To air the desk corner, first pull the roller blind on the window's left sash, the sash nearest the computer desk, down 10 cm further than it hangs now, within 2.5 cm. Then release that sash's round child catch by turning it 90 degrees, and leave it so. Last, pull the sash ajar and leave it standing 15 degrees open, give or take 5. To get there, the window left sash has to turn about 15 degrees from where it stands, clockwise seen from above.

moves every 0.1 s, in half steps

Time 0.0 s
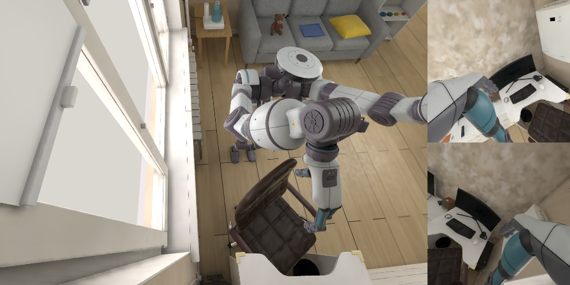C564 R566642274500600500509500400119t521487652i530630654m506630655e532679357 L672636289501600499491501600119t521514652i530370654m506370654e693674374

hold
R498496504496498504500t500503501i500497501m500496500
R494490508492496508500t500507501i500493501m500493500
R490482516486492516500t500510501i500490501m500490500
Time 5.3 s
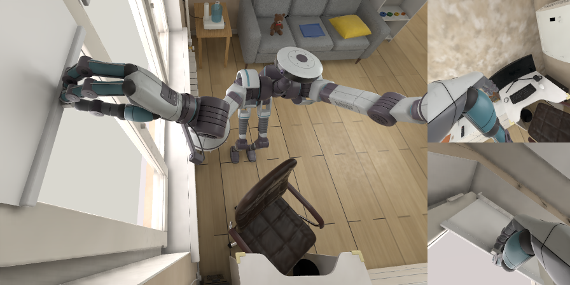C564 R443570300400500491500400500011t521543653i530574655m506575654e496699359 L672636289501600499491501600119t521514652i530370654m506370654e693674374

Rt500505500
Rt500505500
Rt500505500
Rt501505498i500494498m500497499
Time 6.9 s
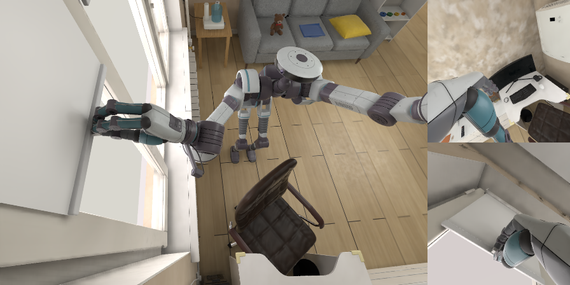C564 R443595300400499491501400500004t521549653i530574655m506574654e486723358 L672635289501600499491501600119t521514652i530370654m506370654e693674374

R500510496t500499500i500501500m500501500
hold
Rt500499500
Ri500500499m500500499
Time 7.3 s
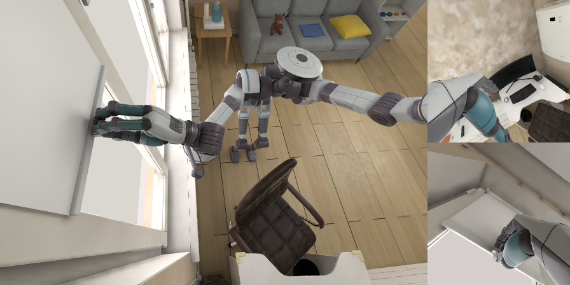C564 R443596300400500491500400500008t521548653i529576655m506576655e485724358 L672636289501600499491501600119t521514652i530370654m506370654e693674374

Rt500497499i500502499m500502499
Rt500497500i500503500m500503500
Ri500503500m501503500
R502500500t500497500m500502500
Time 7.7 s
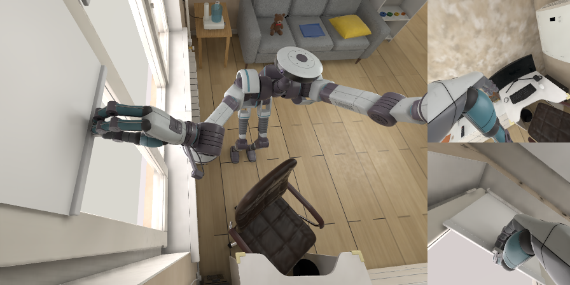C564 R443596300400500491500400500014t521545653i530579655m506579654e485724358 L672636289501600499491501600119t521514652i530370654m506370654e693674374

R512500502t500491500i500504500m500505500
R524500504498498500500t500488500i500507500m499508500
R540500507t500487500i500509500m499509500
R550508509502500500500i500505500
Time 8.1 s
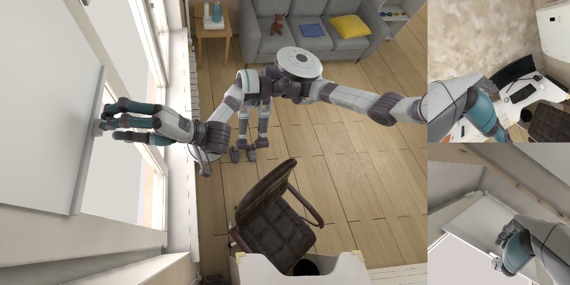C564 R449596301400500490500400500036t521532653i530587655m506588654e487724357 L671635289501600499491501600119t521514652i530370654m506370654e693674374

R550530523506500500500i500501500m500502500
R541554539508500500500m500499500e476556510
R525574550510502500500m500498500e462568519
R511584556510502500500m500498500e455574527
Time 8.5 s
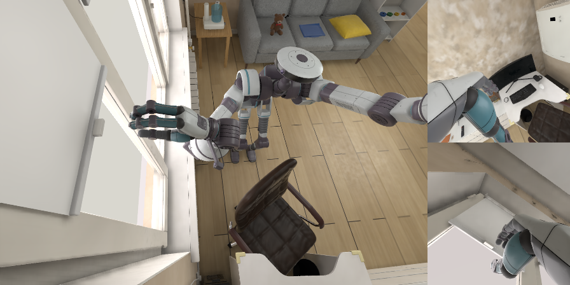C564 R457609309400499490501400494038t521529653i530587655m506588654e483735359 L672636289501600499491501600119t521514652i530370654m506370654e693674374

R503588560510502500500e449574537
R503588560508502498500e445570545
R501588558508502498500
R499588558508502498500
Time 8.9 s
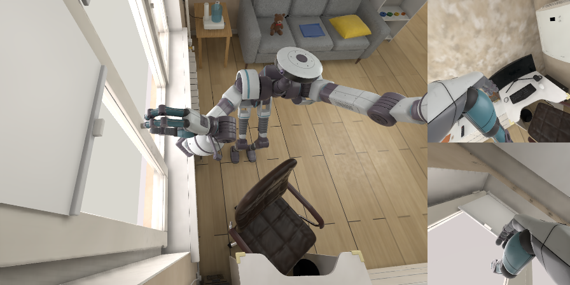C564 R458628322401499490503401487038t521529653i530587655m506587654e471752368 L672636289501600499491501600119t521514652i530370654m506370654e693674374

R495588558506502498500
R491590558506502498500e451558565
R491590558506502498500e449552573
R491588558506502498500e451550579
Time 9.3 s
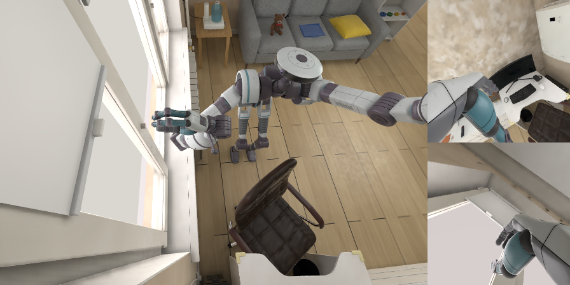C564 R456647335401498490503402483038t521529653i530587655m506587654e459765384 L671636289501600499491501600119t521514652i530370654m506370654e693674374

R491584556506502498500e457546579
R491582554506502496500e461542579
R491580550506502496500e475550568
R491574548506502498500e507578540
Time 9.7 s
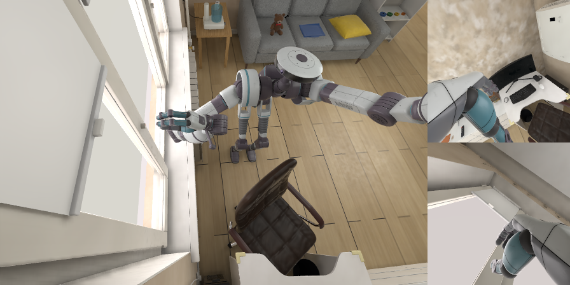C564 R455665347401499489504402478038t521529653i530587655m506587654e450776402 L672636289501600499491501600119t521514652i530370654m506370654e693674374

R491572544506502498500e538606515
R491570542e538600519
R491562538504504498500
R491548530
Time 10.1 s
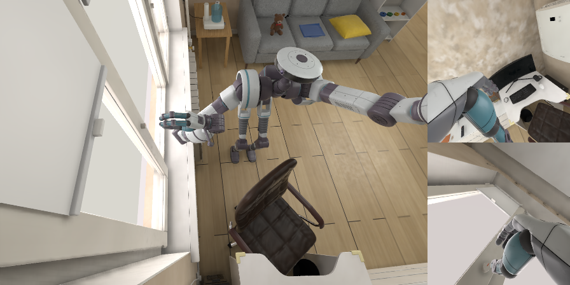C564 R453679355401499490503403475038t521529653i530587655m506587654e455796409 L672636288501600500491501600119t521514652i530370654m506370654e693674374

R494528520502502498500
R498512508
R500504500
hold
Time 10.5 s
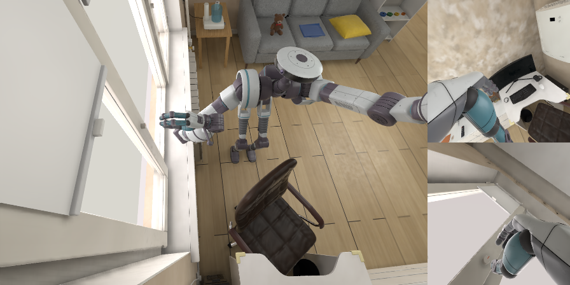C564 R452681358400500490503403474038t521529653i530587655m506587654e456799412 L672635289501600499491501600119t521514652i530370654m506370654e693674374

hold
hold
R482498496
R462500489500502500500i500498500m500499500
